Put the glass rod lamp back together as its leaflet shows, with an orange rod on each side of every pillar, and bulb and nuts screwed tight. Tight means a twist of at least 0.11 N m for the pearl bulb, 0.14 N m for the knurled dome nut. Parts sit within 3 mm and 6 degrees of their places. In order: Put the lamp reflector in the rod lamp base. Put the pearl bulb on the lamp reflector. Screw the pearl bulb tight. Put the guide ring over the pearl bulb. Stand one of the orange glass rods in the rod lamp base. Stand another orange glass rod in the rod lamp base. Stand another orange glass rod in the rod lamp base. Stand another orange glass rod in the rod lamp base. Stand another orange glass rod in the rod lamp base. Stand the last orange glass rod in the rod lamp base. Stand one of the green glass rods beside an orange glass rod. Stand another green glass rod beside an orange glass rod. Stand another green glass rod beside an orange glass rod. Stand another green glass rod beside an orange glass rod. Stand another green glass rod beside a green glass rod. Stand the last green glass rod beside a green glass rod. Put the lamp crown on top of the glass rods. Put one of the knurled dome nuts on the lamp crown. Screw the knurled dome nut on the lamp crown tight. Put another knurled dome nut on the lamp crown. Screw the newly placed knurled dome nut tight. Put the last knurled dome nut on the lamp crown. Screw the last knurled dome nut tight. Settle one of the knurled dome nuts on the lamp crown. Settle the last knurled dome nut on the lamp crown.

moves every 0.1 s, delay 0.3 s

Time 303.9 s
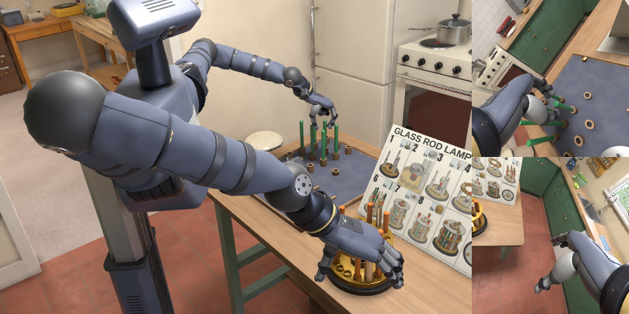C530 R534640384500600500600500496096t515488623i521606624m504606625r487607622l472604602e446548364 L561684607500600500401500487032t515477624i523430625m507430625r490460566l479461560e463606618

L499502500
hold
hold
hold
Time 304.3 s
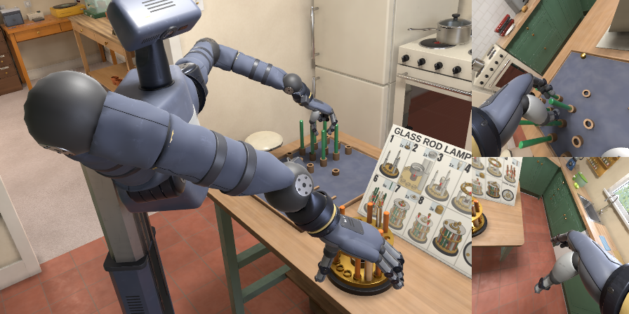C530 R534640384500600500600500496096t515488623i521606624m504606625r487607622l472604602e446548364 L560688608500600500401500487032t515477624i523430625m507430625r490460566l479461560e465606618

hold
hold
L501499499
hold
L501500500
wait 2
Lt500496500i500504500m500504500
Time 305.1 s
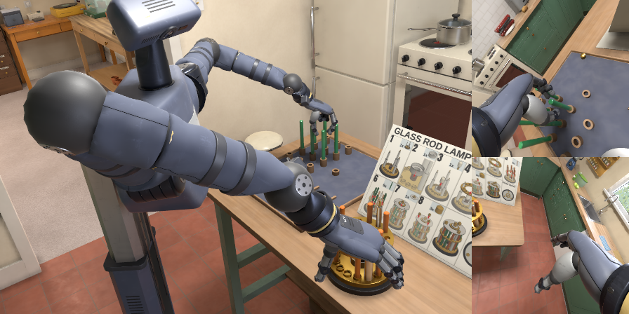C530 R534640384500600500600500496096t515488623i521606624m504606625r487607622l472604602e446548364 L561688607500600500401500487032t515477624i523430625m507430625r490460566l479461560e465606618

Lt500495500i500505500m500505500
Lm500505500
Lt500496500i500505500m500505500
Lt500496500i500505500m500505500
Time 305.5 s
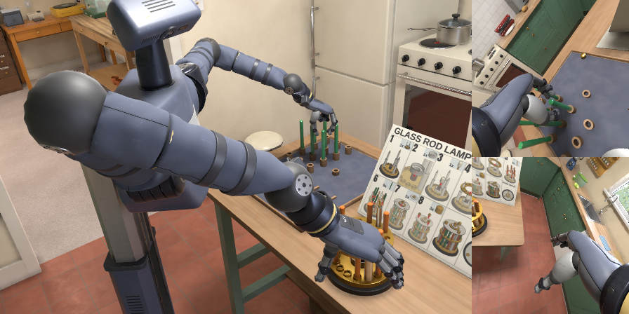C530 R534640384500600500600500496096t515488623i521606624m504606625r487607622l472604602e446548364 L561688607500600500401500487026t515474624i523433625m507433625r490460566l479461560e465606618

Li500505500m500505500
Lt500496500i500505500m500505500
Lt500496500i500505500m500505500
Lt500496500i500505500m500505500
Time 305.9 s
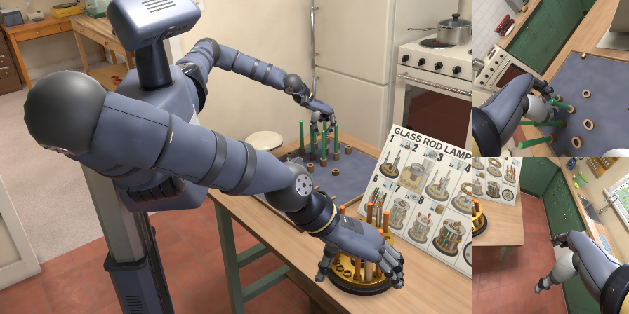C530 R534640384500600500600500496096t515488623i521606624m504606625r487607622l472604602e446548364 L561688607500600500401500487016t515469624i523438625m507438625r490460566l479461560e465606618

Lt500496500i500505500m500506500
Lt499500500i500502500m500501500
Lt500495498i500502499m500502498r500500499l500500499
Lt501489496i499503498m499504497r500500497l500500497
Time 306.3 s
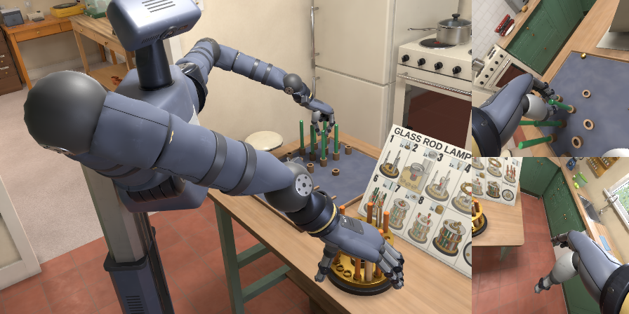C530 R534640384500600500600500496096t515488623i521606624m504606625r487607622l472604602e446548364 L561688607500600500401500487008t515467625i524443626m507444626r490460566l479461560e465606618

Lt501486496i499505498m499506497
Lr500500497
L500498500i499506498r500500497l501500498
L500493500m500507497l501500498
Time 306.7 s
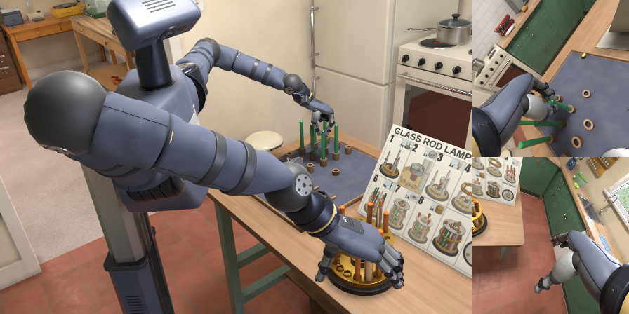C530 R534640384500600500600500496096t515488623i521606624m504606625r487607622l472604602e446548364 L561688608500600500401500487006t515465624i524444625m506444625r490460564l479461557e465606618

L500487500r500500497l500500498
L500482500r500500497l500500498
L500479500
L499479500r500499497l500499498
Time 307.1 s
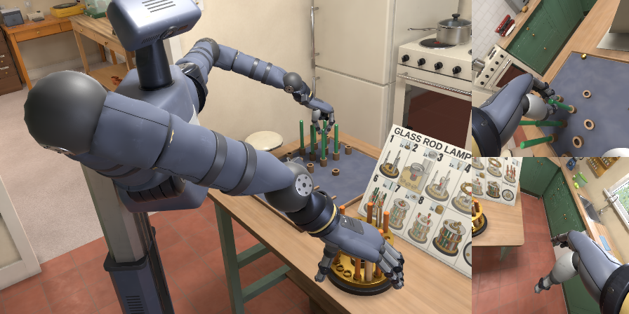C530 R534640384500600500600500496096t515488623i521606624m504606625r487607622l472604602e446548364 L561685608500600500401500487005t515464624i524444625m506444625r490460561l479461555e464606618

L498478498
L499477494500501500500
L501477489r500499499l500499499
L502480483500502500500
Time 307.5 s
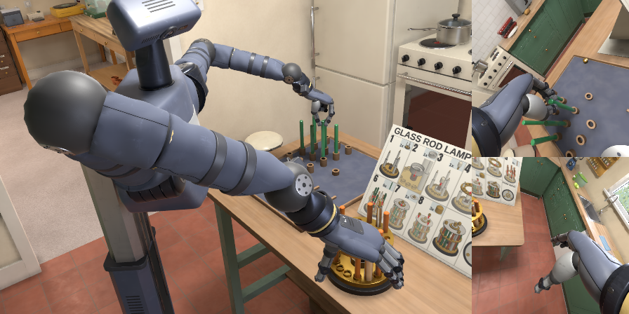C530 R534640384500600500600500496096t515488623i521606624m504606625r487607622l472604602e446548364 L560676607500600500401500487005t515464624i524444625m506444625r490459558l479460553e460607619

L502485477500504500500
L503486470500504500500r499499499l500499499
L504486465500504500500
L504485461500505500500
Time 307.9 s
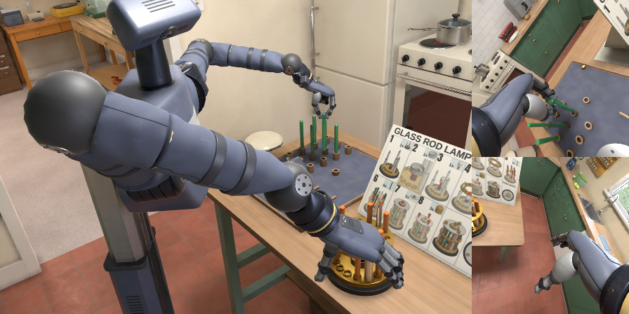C530 R534640384500600500600500496096t515488623i521606624m504606625r487607622l472604602e446548364 L561667600500600500400500490005t515464624i524444625m506444625r490458557l478459552e460606619

L503485459500506500500
L503485457500506500500
L503485456500506500500
L503484456500506500500
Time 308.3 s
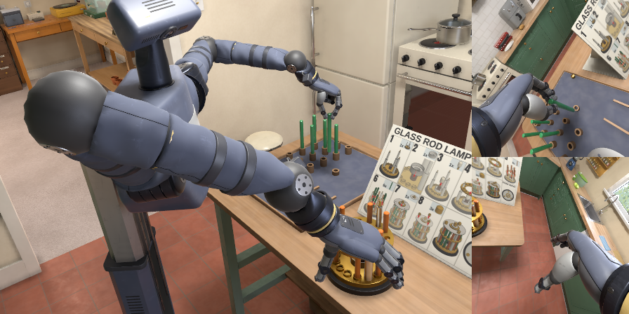C530 R534640384500600500600500496096t515488623i521606624m504606625r487607622l472604602e446548364 L563661584501600500400501498005t515464624i524444625m506444625r490458556l478458551e466604618

L503483457499506500500
L503482456499506500500
L502482456500506500500
L502482456500506500500e528485488
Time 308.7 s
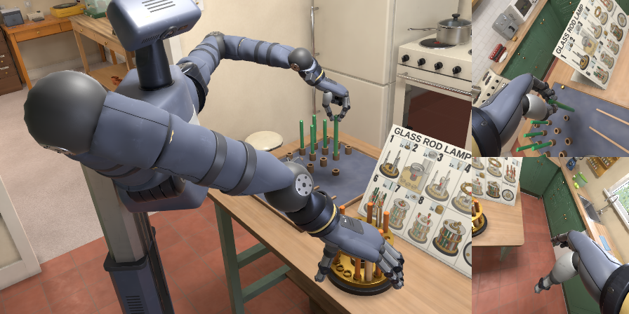C530 R534640384500600500600500496096t515488623i521606624m504606625r487607622l472604602e446548364 L565654565501600500400501507005t515464624i524444625m506444625r490458556l478458551e476601616

L503483457500506499500
L505483457500506499500
L505484457500506500500
L504483457499506500500e528483479
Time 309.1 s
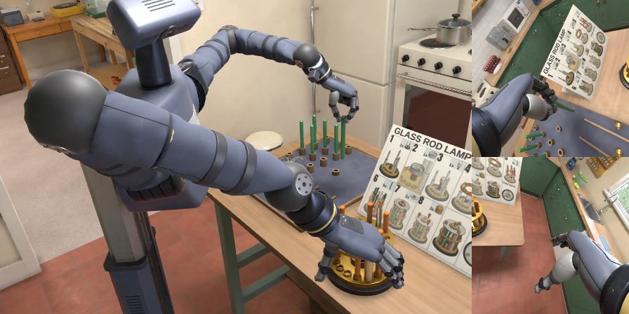C530 R534640384500600500600500496096t515488623i521606624m504606625r487607622l472604602e447547363 L567646546501600500401501516005t515464624i524444625m506444625r490458556l478458551e489595611

L502483456499506500500
L502483455500506499500
L503484454500506499500
L504487454500505499500
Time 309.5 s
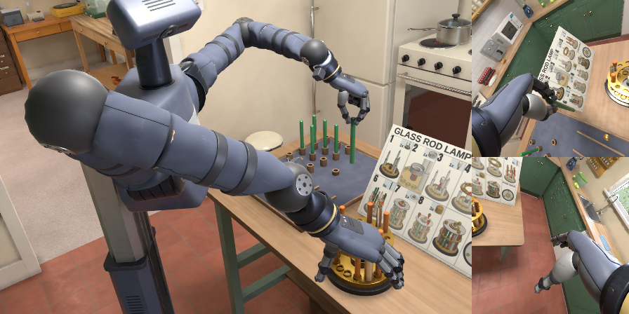C530 R534640384500600500600500496096t515488623i521606624m504606625r487607622l472604602e446548364 L569639527501600500403501525005t515464624i524444625m506444625r490458556l478458551e501588602

L504491454499505500500
L504494454499505500500e524489466
L504495454500505499500
L503497454500505499500
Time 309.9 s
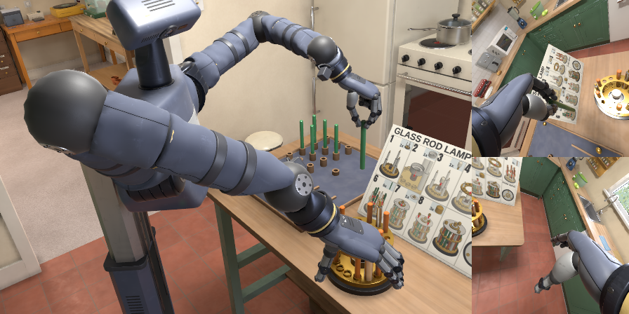C530 R534640384500600500600500496096t515488623i521606624m504606625r487607622l472604602e446548364 L571634507502600500405502533005t515464624i524444625m506444625r490458556l478458551e514583589

L503500454499505499500
L504500458499505500500
L504499463500505500500
L504499468500504499500
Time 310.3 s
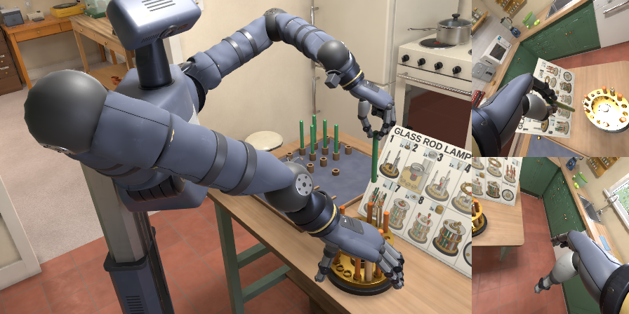C530 R534640384500600500600500496096t515488623i521606624m504606625r487607622l472604602e446548364 L573633486503600499408503540005t515464624i524444625m506444625r490458556l478458551e524580574

L504503472499503499500
L504511478
L503519485500501500500e506506485
L502523492500501500500
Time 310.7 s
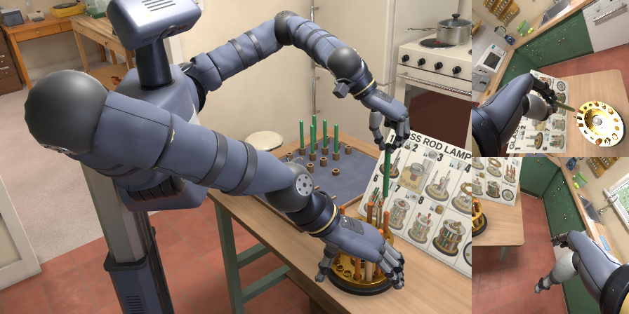C530 R534640384500600500600500496096t515488623i521606624m504606625r487607622l472604602e446548364 L576633472503600499411503545005t515464624i524444625m506444625r490458556l478458551e529581561

L501525498
L500526500
L499526500
L499526500
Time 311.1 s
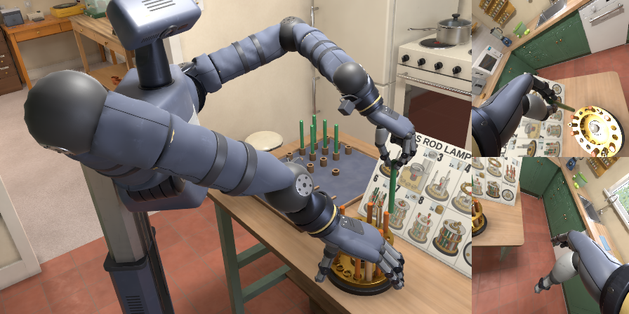C530 R534640384500600500600500496096t515488623i521606624m504606625r487607622l472604602e446548364 L577643467503600499411503546005t515464624i524444625m506444625r490458556l478458551e532585557

L500524500
L500519499
L499514499
L499507500
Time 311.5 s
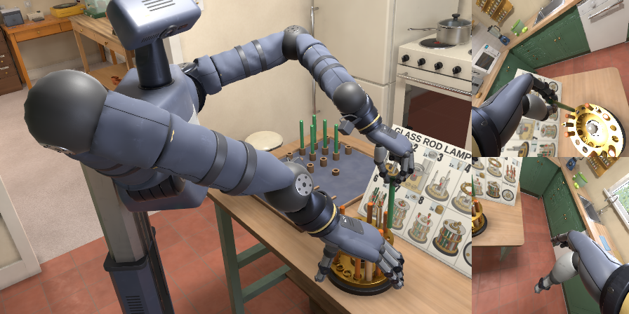C530 R534640384500600500600500496096t515488623i521606624m504606625r487607622l472604602e446548364 L577654467503600499411503546005t515464624i524444625m506444625r490458556l478458551e533591556

hold
L499500501
hold
hold
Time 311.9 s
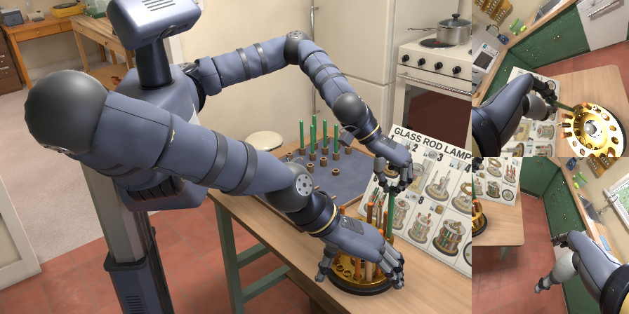C530 R534640384500600500600500496096t515488623i521606624m504606625r487607622l472604602e446548364 L576658467503600499411503546005t515464624i524444625m506444625r490458556l478458551e534593556

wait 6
L499501499501500500500
L499503498
L500505498
L500505499
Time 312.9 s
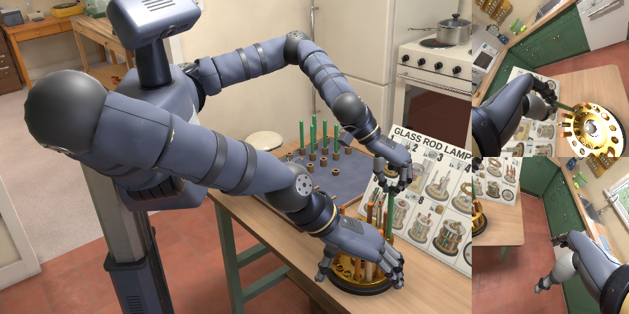C530 R534640384500600500600500496096t515488623i521606624m504606625r487607622l472604602e446548364 L576658467503600499411503546005t515464624i524444625m506444625r490458556l478458551e534593555

L499505500
L499504501
L499504501t502489496i498506498m500506497r500499500
L499504500
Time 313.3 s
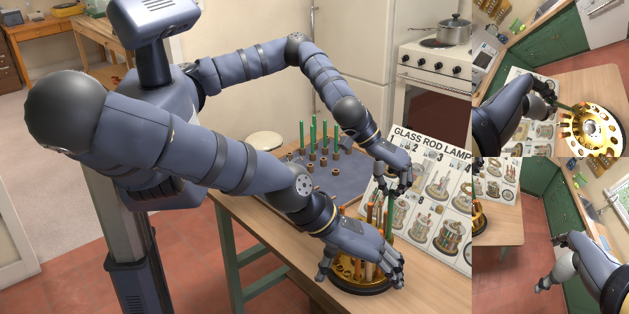C530 R534640384500600500600500496096t515488623i521606624m504606625r487607622l472604602e446548364 L576660466503600500411502546005t515464624i524444625m506444625r490458556l478458551e534594555

L499504500
L500504500
hold
hold
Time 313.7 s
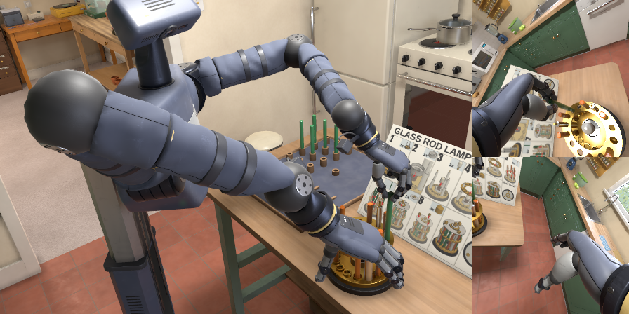C530 R534640384500600500600500496096t515488623i521606624m504606625r487607622l472604602e446548364 L576662466503600500411503546005t516464624i523444625m507444625r490457556l478458551e534595555

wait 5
L499500501
hold
hold
hold
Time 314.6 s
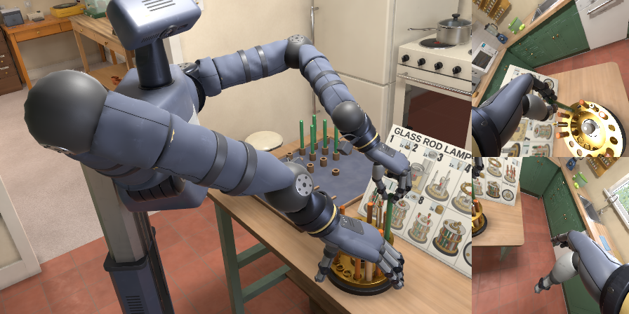C530 R534640384500600500600500496096t515488623i521606624m504606625r487607622l472604602e446548364 L576663466503600500411503546005t516464624i523444625m507444625r490457556l478458551e534595555

L500505500t500489496
L500510500500500501500
L500512501
L501512502
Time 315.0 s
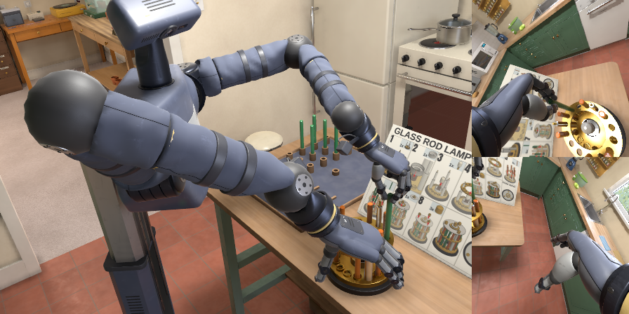C530 R534640384500600500600500496096t515488623i521606624m504606625r487607622l472604602e446548364 L576664467503600500411503546005t516464624i523444625m507444625r490457556l478458551e534596555

L501513502
L500513501
L500512500
L500512500
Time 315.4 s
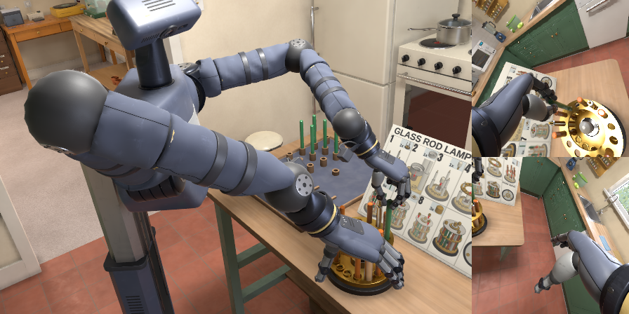C530 R534640384500600500600500496096t515488623i521606624m504606625r487607622l472604602e446548364 L576669467502600500411502546005t516464624i523444625m507444625r490457556l478458551e534598555

L500513500
L500513500499500500500
L500513500
L499513500
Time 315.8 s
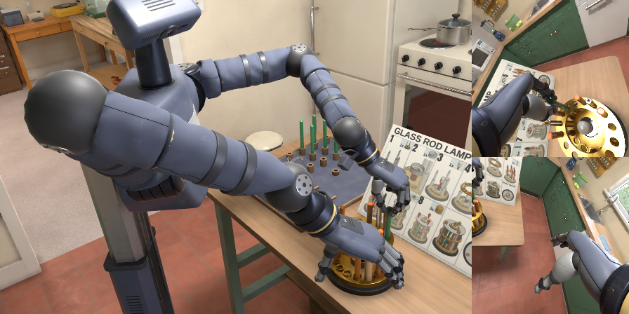C530 R534640384500600500600500496096t515488623i521606624m504606625r487607622l472604602e446548364 L576675467502600500411502546005t516464624i523444625m507444625r490457556l478458551e535602554

L499512500
L500510500
L500508500
hold
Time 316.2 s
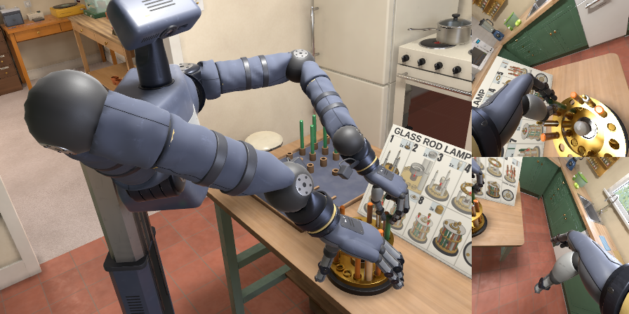C530 R534640384500600500600500496096t515488623i521606624m504606625r487607622l472604602e446548364 L576680467502600499411502546005t516464624i523444625m507444625r490457556l478458551e535605554

hold
hold
hold
hold
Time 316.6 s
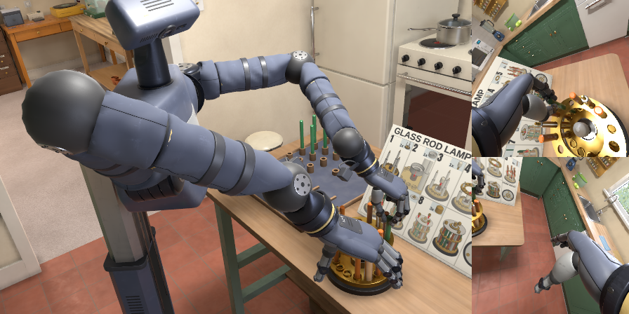C530 R534640384500600500600500496096t515488623i521606624m504606625r487607622l472604602e446548364 L576680466503600498411503546005t516464623i523445625m507444625r490457556l478458551e535606553

L499504502
L499501502
L500499502
L500497501
hold
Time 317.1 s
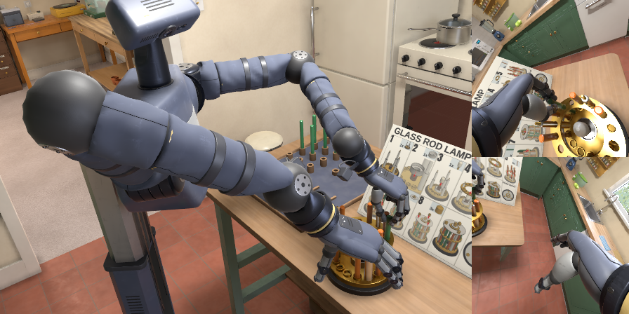C530 R534640384500600500600500496096t515488623i521606624m504606625r487607622l472604602e446548364 L576680467502600499411503546005t516464623i523444625m507444625r490457556l478458551e535606553

L499497500
hold
L500499500
hold
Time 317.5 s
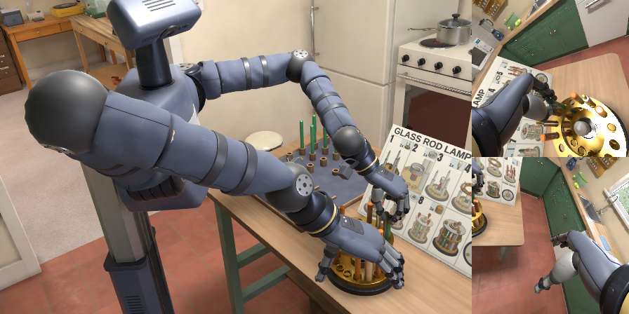C530 R534640384500600500600500496096t515488623i521606624m504606625r487607622l472604602e446548364 L576679467502600499411502546005t516464623i523444625m507444625r490457556l478458551e535606554

hold
hold
L499500500
hold
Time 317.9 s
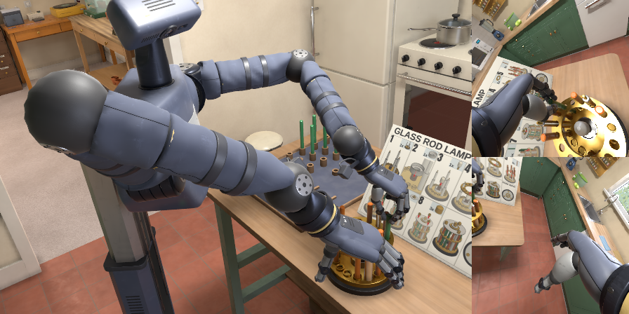C530 R534640384500600500600500496096t515488623i521606624m504606625r487607622l472604602e446548364 L576679467502600499411502546005t516464623i523444625m507444625r490457556l478458551e535605554

L499500499500500499500
hold
L500500500501500499500
L500500500501500498500
hold
L499501500500500499500
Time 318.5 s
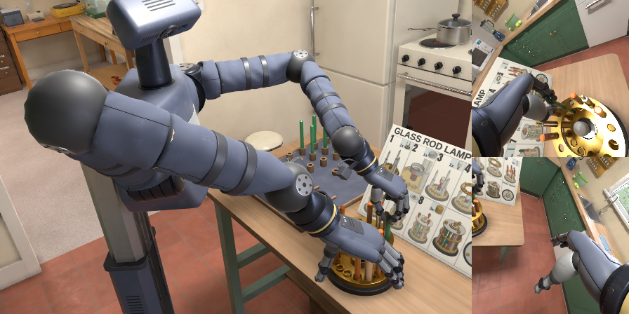C530 R534640384500600500600500496096t515488623i521606624m504606625r487607622l472604602e446548364 L576679467503600499411503546005t516464623i523444625m507444625r490457556l478458551e535606553

hold
hold
hold
hold
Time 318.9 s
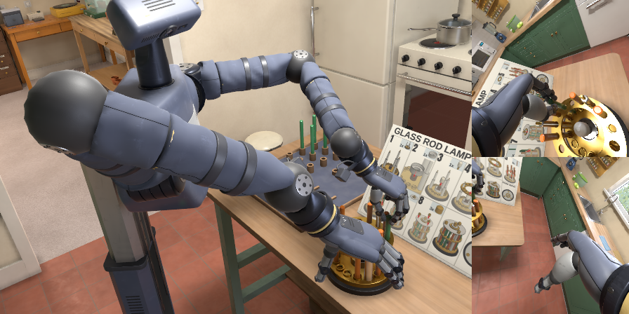C530 R534640384500600500600500496096t515488623i521606624m504606625r487607622l472604602e446548364 L576680467505600500412504547005t516464623i523444625m507444625r490457556l478458551e535606553

Lt500490497
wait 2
L500500501499500500500
hold
L500500500499500499500
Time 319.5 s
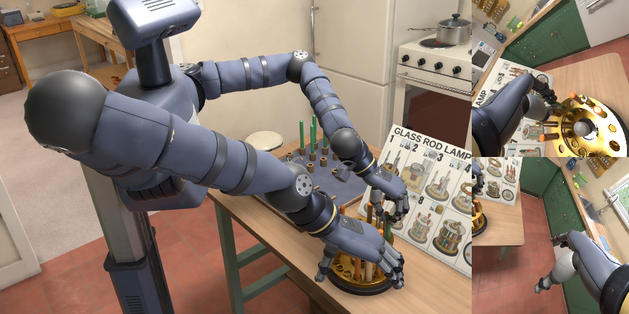C530 R534640384500600500600500496096t515488623i521606624m504606625r487607622l472604602e446548364 L576680467505600500412504547005t515465624i523445625m507444625r490457556l478458551e535606553

L500500500
L500502501
L500503501
L501504500
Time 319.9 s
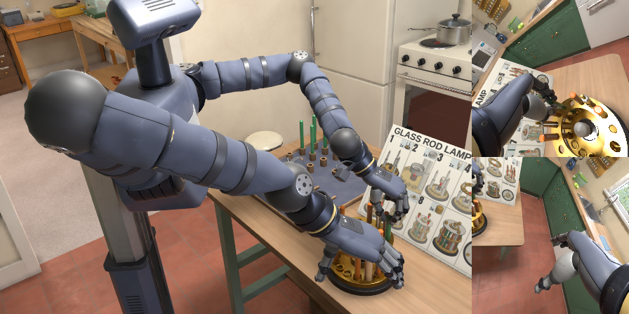C530 R534640384500600500600500496096t515488623i521606624m504606625r487607622l472604602e446548364 L576680467506600498412506546005t515465624i523445625m507444625r490457556l478458551e535606554

L501503500
L500502500
hold
hold
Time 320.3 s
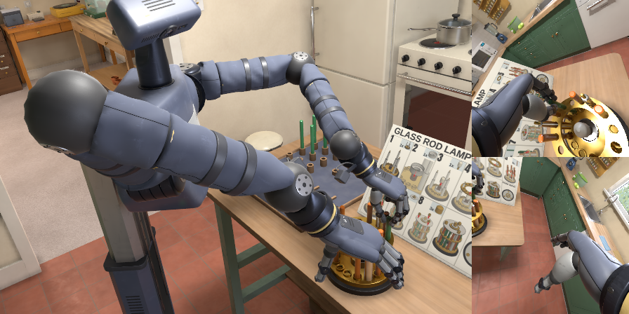C530 R534640384500600500600500496096t515488623i521606624m504606625r487607622l472604602e446548364 L576681467506600498412506546005t515465624i523445625m507444625r490457556l478458551e535607554

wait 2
Lt500495499i499503499m500503499
Lt500499500i500501500m500501500
Lt500501500i500498500m500498500
Lt500503500i500497500m500497500
Lt500504500i500496500m500496500
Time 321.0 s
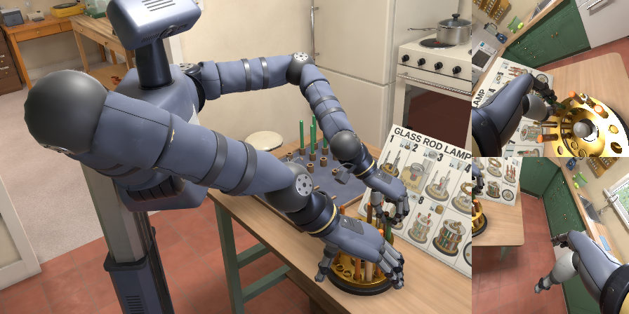C530 R534640384500600500600500496096t515488623i521606624m504606625r487607622l472604602e446548364 L576681467506600498412506546006t515465624i523444625m507444625r490457556l478458551e535608554

Lt500508500i500490500m500490500r500501502l500501501
Lt500508500i500489500m500490500r500500504l501502505
Lr500502506l500501503
Lr500501503l501502506
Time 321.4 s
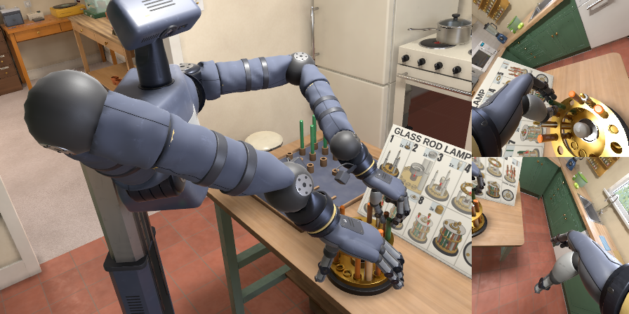C530 R534640384500600500600500496096t515488623i521606624m504606625r487607622l472604602e446548364 L576681467506600498412506546016t515470624i523439626m507439625r490457556l478458551e535608554

Lr500503504
Lr500502503
Lm499500500r500501503l500500502
Lr500500502
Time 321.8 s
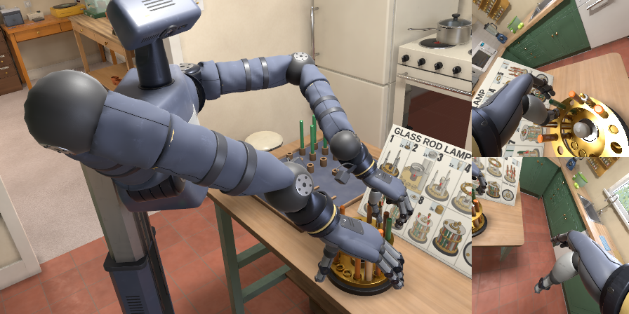C530 R534640384500600500600500496096t515488623i521606624m504606625r487607622l472604602e446548364 L576681467506600498412506546030t515476624i523431625m507431625r490459562l479461557e535608554

Ll500500501
Lr500499501
L500496500t500501500i500499500m500499500
L499490500
L499485500
L500481501
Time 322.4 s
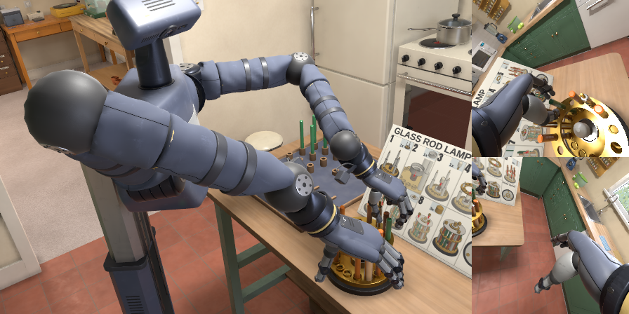C530 R534640384500600500600500496096t515488623i521606624m504606625r487607622l472604602e446548364 L576681467506600498412506546030t515476624i523431625m506431625r490460565l479461559e535607554

L500479501e499483503
L500477501
L498477505
L497478512500499500500
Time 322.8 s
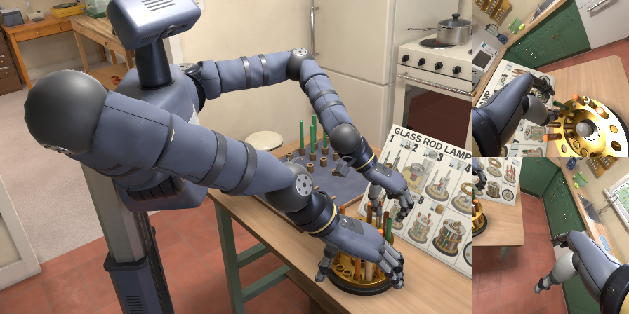C530 R534640384500600500600500496096t515488623i521606624m504606625r487607622l472604602e446548364 L576676467506600498412506546032t515477624i523430625m506430625r490460566l479461559e535604555

L497484522500497500500
L497493530500496501500
L497499535500496501500
L497503539500495501500
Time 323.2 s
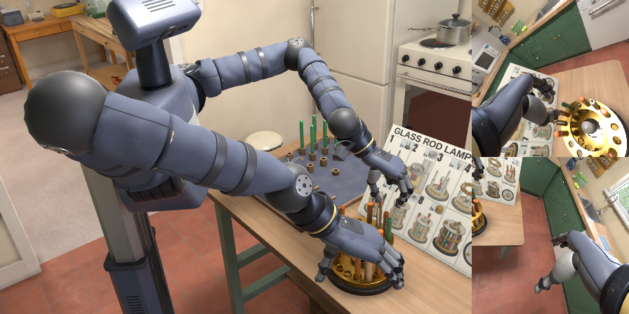C530 R534640384500600500600500496096t515488623i521606624m504606625r487607622l472604602e446548364 L575665470506600498411506545032t515477624i523430625m506430625r490460566l479461559e533596560

L497505542500494501500
L495505544500494501500
L493504546500494500500
L493503547501494501500
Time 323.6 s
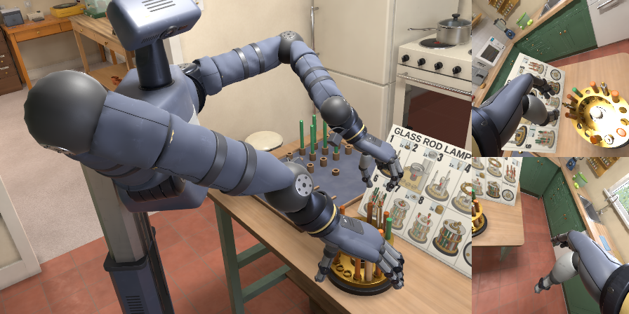C530 R534640384500600500600500496096t515488623i521606624m504606625r487607622l472604602e446548364 L574665486505600499408506539032t515477624i523430625m506430625r490460566l479461559e527596574

L494503547501494501500e476498533
L494502546500494501500
L494502546500494501500
L493502546500494501500
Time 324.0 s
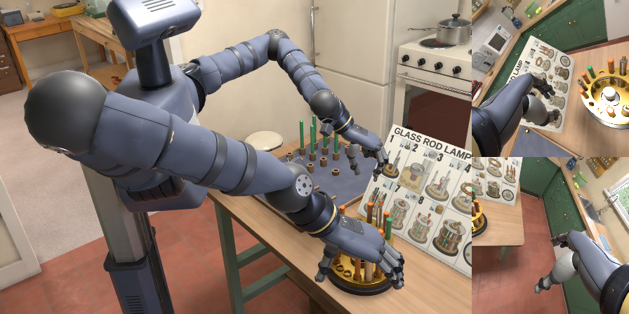C530 R534640384500600500600500496096t515488623i521606624m504606625r487607622l472604602e446548364 L571666504505600499405505531032t515477624i523430625m506430625r490460566l479461559e519597586

L493500547500494500500
L492500548501494501500
L493501548501494501500
L496502548500494501500
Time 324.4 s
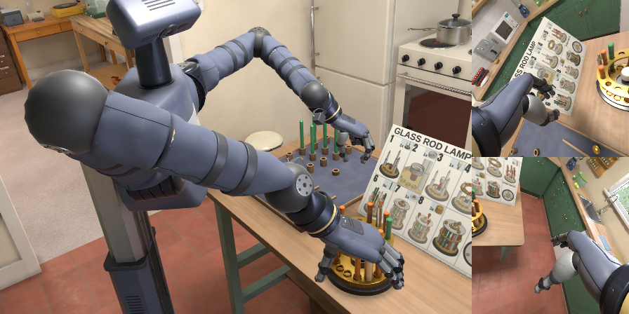C530 R534640384500600500600500496096t515488623i521606624m504606625r487607622l472604602e447547363 L567667527504600499402504521032t515477624i523430625m506430625r490460566l479461559e502598603

L496503547500494501500
L495504546500494500500
L493505546500494500500
L493505546500494501500
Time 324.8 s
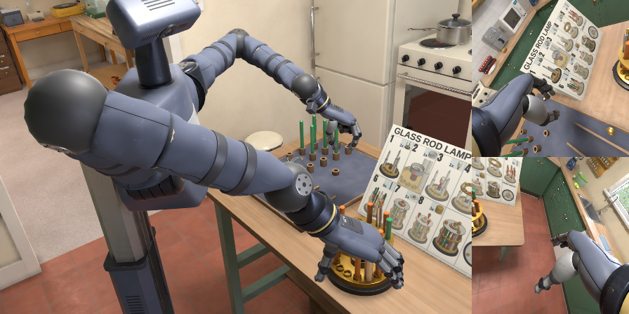C530 R534640384500600500600500496096t515488623i521606624m504606625r487607622l472604602e447547363 L564668545503600500401503513032t515477624i523430625m506430625r490460566l479461559e490600611

L493504546500494501500
L494503546500493501500
L494502546500493501500
L493502546500494500500
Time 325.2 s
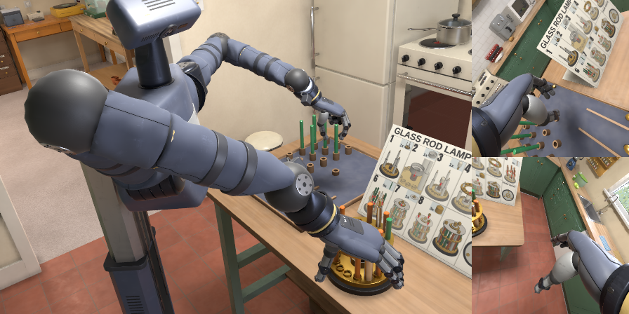C530 R534640384500600500600500496096t515488623i521606624m504606625r487607622l472604602e447547363 L560670568502600500400502503032t515477624i523430625m506430625r490460566l479461559e471604617

L493502545500494500500e474509503
L493501545500494501500
L494500544500494501500
L495501541501494501500
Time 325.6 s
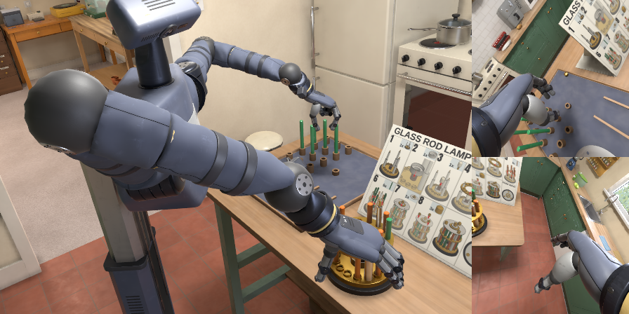C530 R534640384500600500600500496096t515488623i521606624m504606625r487607622l472604602e446548364 L557671588502600499400501493032t515477624i523430625m506430625r490460566l479461559e458606619

L495503538501495500500e488505500
Re501501497 L496506535500496500500
L497512530500496500500e496503500
Re501499499 L498519523500497500500
